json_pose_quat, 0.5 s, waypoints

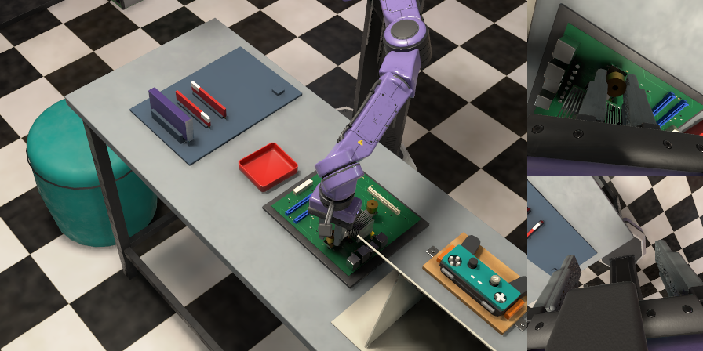R 544 -40 333, 0 0 -100, 0 -100 0, 94. L 357 770 68, 0 0 -100, 72 -69 0, 23. Base. Camera 733 1596 1325, -17 -62 -76, -96 27 0
{"right": {"position": [0.544, -0.040, 0.333], "rotation": [0.000, 1.000, 0.000, 0.000], "gripper": 0.094}, "left": {"position": [0.357, 0.770, 0.068], "rotation": [0.001, 0.919, 0.394, -0.001], "gripper": 0.023}, "base": [0.000, 0.000, 0.000]}

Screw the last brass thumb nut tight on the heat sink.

{"right": {"position": [0.544, -0.041, 0.333]}, "left": {"position": [0.358, 0.771, 0.068], "rotation": [0.002, 0.896, 0.445, -0.001], "gripper": 0.038}}
